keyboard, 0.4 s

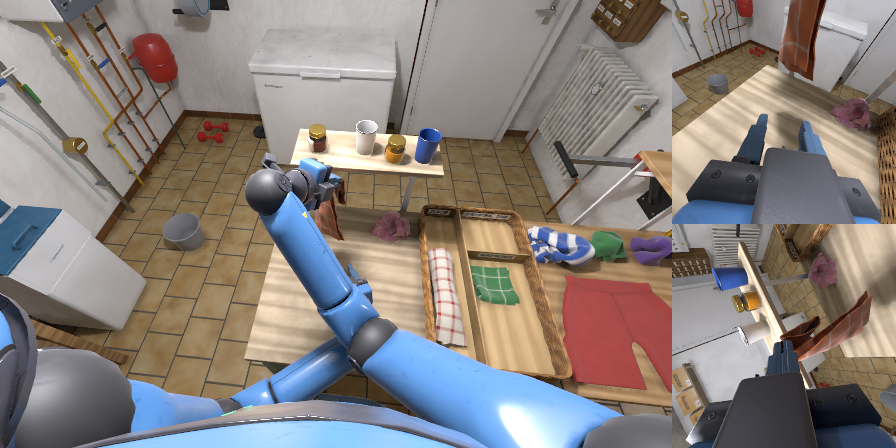R -7 484 471, 46 58 68, -32 82 -48, 2. L 14 735 364, -26 44 86, 96 0 28, 46. Base. Head 6 54. Camera 917, 0 81 58, 100 0 0

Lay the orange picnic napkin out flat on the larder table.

R> a10 f1 w3 e2 L> d5 r19 w15 i6 q9 j3
